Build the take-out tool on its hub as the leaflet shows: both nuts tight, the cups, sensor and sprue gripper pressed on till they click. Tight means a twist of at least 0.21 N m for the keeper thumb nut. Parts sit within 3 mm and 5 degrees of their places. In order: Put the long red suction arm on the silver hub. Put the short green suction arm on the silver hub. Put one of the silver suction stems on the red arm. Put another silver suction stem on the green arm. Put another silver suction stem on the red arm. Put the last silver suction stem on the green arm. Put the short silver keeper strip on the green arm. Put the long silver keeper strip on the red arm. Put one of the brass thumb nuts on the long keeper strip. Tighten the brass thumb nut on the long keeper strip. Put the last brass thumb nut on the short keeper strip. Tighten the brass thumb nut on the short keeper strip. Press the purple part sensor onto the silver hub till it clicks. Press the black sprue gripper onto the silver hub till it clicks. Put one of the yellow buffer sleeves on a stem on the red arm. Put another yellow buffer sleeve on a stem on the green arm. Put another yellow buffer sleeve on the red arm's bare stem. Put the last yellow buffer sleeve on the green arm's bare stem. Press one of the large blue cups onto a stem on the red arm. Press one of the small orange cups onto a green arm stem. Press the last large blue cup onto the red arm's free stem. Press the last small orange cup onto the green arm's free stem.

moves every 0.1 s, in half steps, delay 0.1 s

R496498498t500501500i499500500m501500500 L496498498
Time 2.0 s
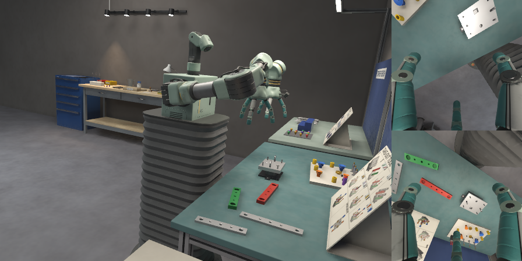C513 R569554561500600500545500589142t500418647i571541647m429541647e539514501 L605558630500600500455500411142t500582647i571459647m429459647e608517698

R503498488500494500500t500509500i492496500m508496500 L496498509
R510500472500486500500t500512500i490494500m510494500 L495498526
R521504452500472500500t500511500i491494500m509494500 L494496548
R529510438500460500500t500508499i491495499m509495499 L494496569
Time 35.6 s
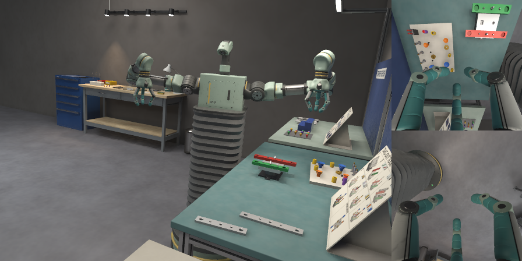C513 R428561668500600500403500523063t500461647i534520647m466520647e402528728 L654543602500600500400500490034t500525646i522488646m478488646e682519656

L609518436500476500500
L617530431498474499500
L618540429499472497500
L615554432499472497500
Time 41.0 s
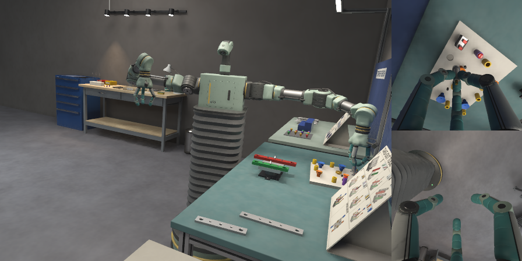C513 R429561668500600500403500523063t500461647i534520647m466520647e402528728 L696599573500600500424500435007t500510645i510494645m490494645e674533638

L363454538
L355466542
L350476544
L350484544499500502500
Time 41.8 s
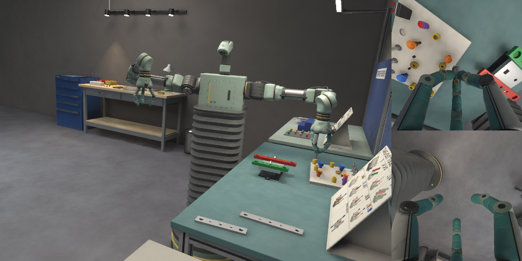C513 R429561668500600500403500523063t500461647i534520647m466520647e402528728 L652591584500600500424500435007t500510646i510494645m490494645e680531649

L374506539t500490494i486508491m515507491
L399518532
L431526524
L461530515
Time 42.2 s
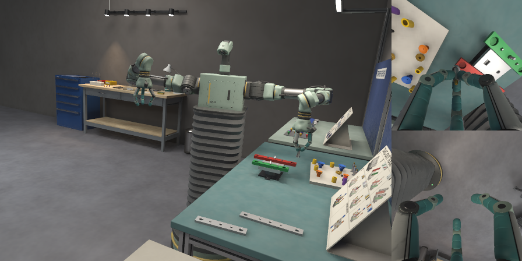C513 R428561668500600500403500523063t500461647i534520647m466520647e402528728 L633592590500600500424500435007t500510645i510494645m490494645e678530645

L483526508t500488494i485509491m516508491
Li484509490m516508490
L499508502m517508490
hold
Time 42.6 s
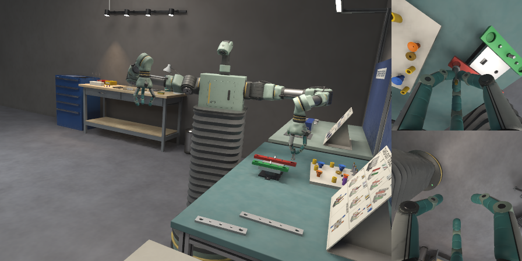C513 R429561668500600500403500523063t500461647i534520647m466520647e402528728 L630596591500600500424500435006t500510645i510494645m490494645e677530643

Lm516507491
hold
Lt500489494i485508491m515507491
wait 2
Lt500490494i486508491
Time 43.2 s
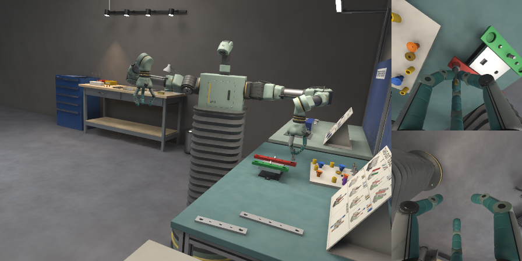C513 R429561668500600500403500523063t500461647i534520647m466520647e402528728 L630597591499600500424500435007t500510645i510493645m490493645e677531643

hold
L504498502
hold
Lt500489494i485509490
Li484509490m516507490
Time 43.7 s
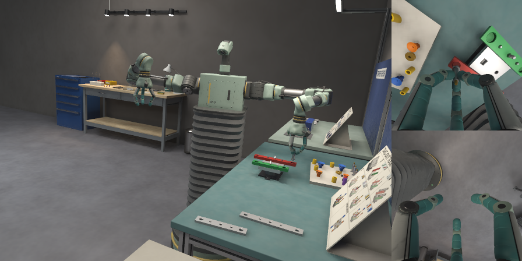C513 R429561668500600500403500523063t500461647i534520647m466520647e402528728 L630597591499600500424500435007t500510645i510493645m490494645e677531643

hold
hold
L499500502
L500502500
L500506500
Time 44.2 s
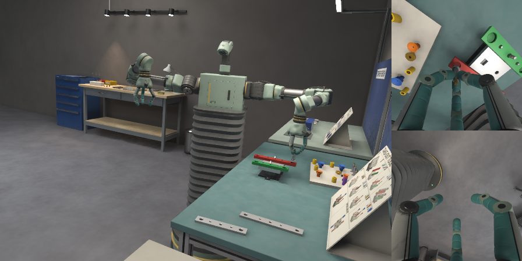C513 R429561668500600500403500523063t500461647i534520647m466520647e402528728 L630597591499600500424500435006t500510645i510494645m490494645e677531643

L500508500
L500510500
L499510502
L499512502498500499500
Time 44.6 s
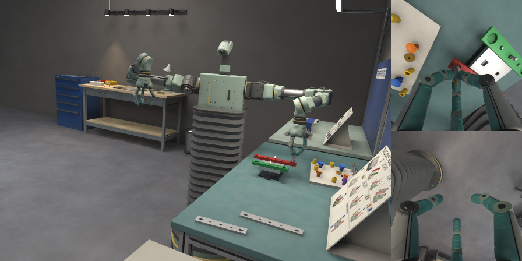C513 R429561668500600500403500523063t500461647i534520647m466520647e402528728 L630598590499600500424500435006t500510645i510494645m490494645e677531642

L499512502
L501512503
L501510503
L501510503
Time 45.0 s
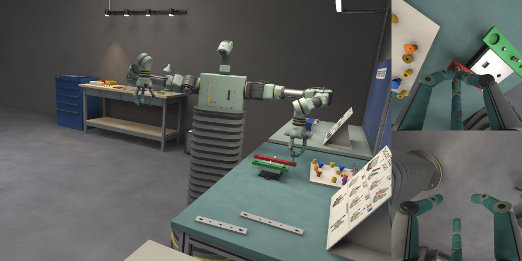C513 R429561668500600500403500523063t500461647i534520647m466520647e402528728 L630600590500600500424500435006t500510645i510494645m490494645e677532642

hold
hold
hold
hold
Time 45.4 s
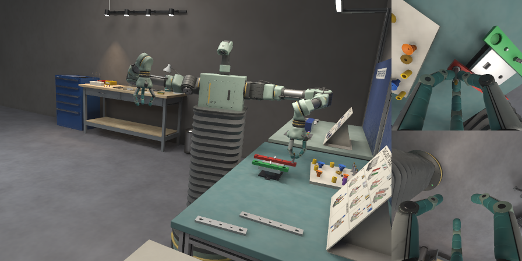C513 R429561668500600500403500523063t500461647i534520647m466520647e402528728 L630602590500600500424500435006t500510645i510494645m490494645e677532642

Lt500492496i488506494m512505494
L501496503t500498499i496502498m504502498
L501494503t500501500i501500500m499500500
L501492503t500502500i502499500m498499500
L499478502t500503500i503498500m497498500
L502462501t500505500i503498500m496498500
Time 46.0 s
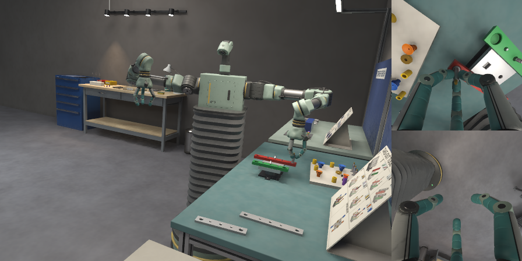C513 R429561668500600500403500523063t500461647i534520647m466520647e402528728 L630602590500600500424500435010t500512646i512493646m488493646e677532642

L517448501500496500500t500511500i509495500m491495500
L539444500500490500500t500510501m492496501
L573456497500482500500i506497501
L603472495500476500500t500503501
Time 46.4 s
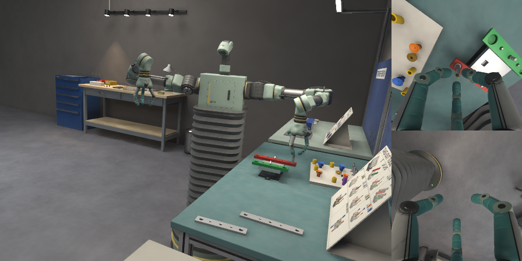C513 R428561668500600500403500523063t500461647i534520647m466520647e402528728 L632595590500600499425500434027t500522646i518489646m481489646e678531644

L625486494502472501500
L637494492500470500500t500501500i501500500
L641496492500468500500
L643498493501468498500
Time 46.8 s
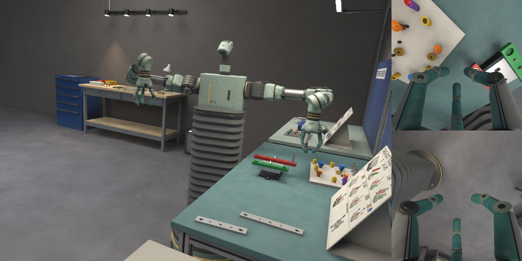C513 R429561668500600500403500523063t500461647i534520647m466520647e402528728 L649592589499600500435499424033t500524647i521487647m479488647e681532651

L642498494501468498500
L640498494501468498500
L640498494500468500500
L642498494500468500500
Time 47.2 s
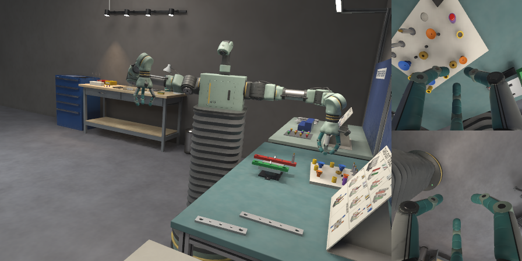C513 R429561668500600500403500523063t500461647i534520647m466520647e402528728 L670592587499600500448500414034t500525647i522487647m479488647e683533656

L640502494499468497500
L638508493499468497500
L629520495499470497500
L613532495501472498500
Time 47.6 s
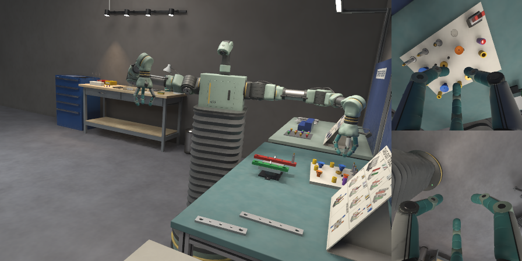C513 R429561668500600500403500523063t500461647i534520647m466520647e402528728 L692593586499600500464500407034t500525647i522487647m479488647e683533655

Re499500497 L586546498501476498500e481500454
L557552499499482497500
L530548500
L515538500
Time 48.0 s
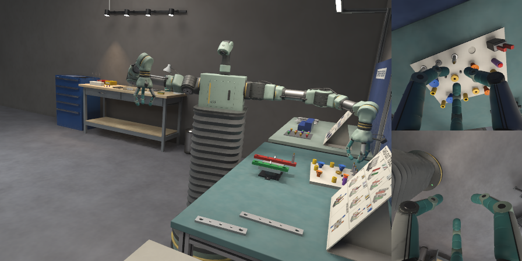C513 R429561668500600500403500523063t500461647i534520647m466520647e402528728 L707600585499600501477501403034t500525647i522487647m479488647e680533649

L505524502
hold
hold
hold
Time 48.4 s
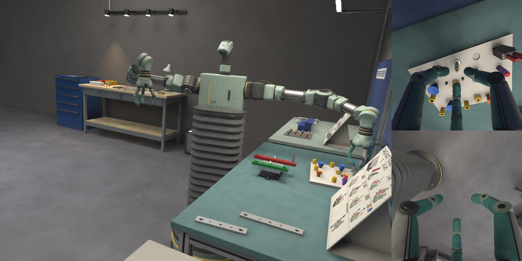C513 R429561668500600500403500523063t500461647i534520647m466520647e402528728 L710605585500600500479500402034t500525647i522487647m479488647e680534647

hold
hold
hold
L497496503
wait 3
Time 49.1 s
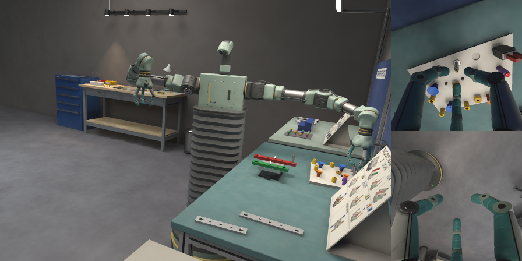C513 R429561668500600500403500523063t500461647i534520647m466520647e402528728 L709605585500600500479500402034t500525647i522487647m479488647e680534648

L498508504
L496522505
L496538505
L497544503
